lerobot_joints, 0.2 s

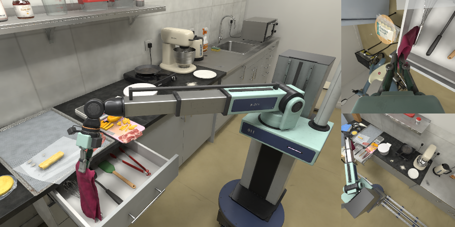R joints 32 95 189 181 24 -76 37, 861 -396 249, 47 16 -87, -82 -28 -50, 3. Torso joints 605. Base. Camera 1038 218 834, -61 -58 -53, -69 73 0
{"j1.pos": 31.6, "j2.pos": 94.8, "j3.pos": 188.5, "j4.pos": 180.7, "j5.pos": 23.6, "j6.pos": -75.9, "j7.pos": 37.5, "grip.pos": 3, "t1.pos": 605.0, "forward.pos": 0.0, "left.pos": 0.0, "turn_left.pos": 0.0}

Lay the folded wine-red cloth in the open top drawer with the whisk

{"j1.pos": 32.7, "j2.pos": 93.0, "j3.pos": 173.5, "j4.pos": 165.7, "j5.pos": 23.4, "j6.pos": -73.7, "j7.pos": 38.1, "grip.pos": 0, "t1.pos": 605.0, "forward.pos": -0.2, "left.pos": 0.0, "turn_left.pos": 0.0}
